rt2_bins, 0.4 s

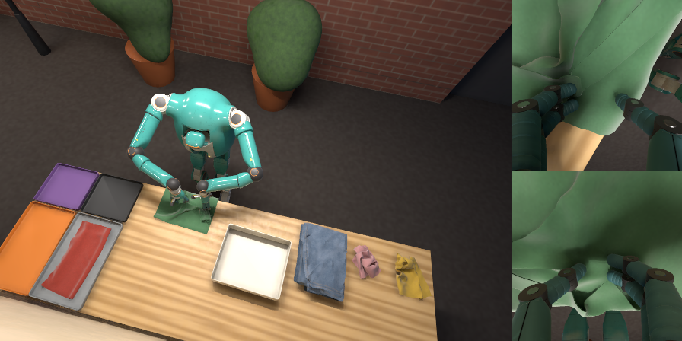R 445 -32 818, 1 1 -100, 0 -100 -1, 25, tips 0 -22 146, 12 20 146, -12 20 146. L 418 131 819, 1 0 -100, -94 -34 -1, 47, tips 0 32 145, 12 -33 147, -12 -30 146. Base. Camera 1027 499 2483, -48 -6 -87, -23 97 5

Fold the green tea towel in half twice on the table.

0 127 128 128 128 128 128 203 128 128 128 128 128 128 128 128 128 127 128 128 128 128 128 163 128 128 128 128 130 128 128 128 128 128 128 128
